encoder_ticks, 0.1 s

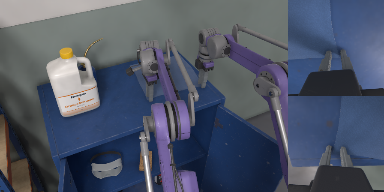R joints 9 37 95 1 80 -94, 595 -273 914, 3 0 -100, 100 -9 3, 20. L joints -17 46 88 -3 81 -77, 616 -20 913, 3 0 -100, -100 8 -3, 21. Torso joints 280. Camera -190 335 1680, 70 -29 -65, -40 -92 -3
2149,2466,3127,2064,2962,977,20,1852,2573,3046,2015,2964,1168,21,280

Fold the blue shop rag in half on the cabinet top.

2149,2470,3125,2064,2962,978,13,1853,2585,3040,2015,2970,1167,13,280
